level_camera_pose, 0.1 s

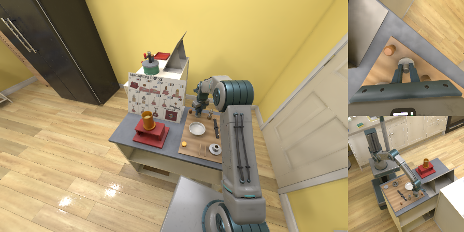R 182 625 599, 0 100 0, 89 0 45, 17. Camera 1465, 0 74 67, 100 0 0
R546656400500600500589500545017

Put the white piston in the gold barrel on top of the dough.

R546656400500600500589500545006
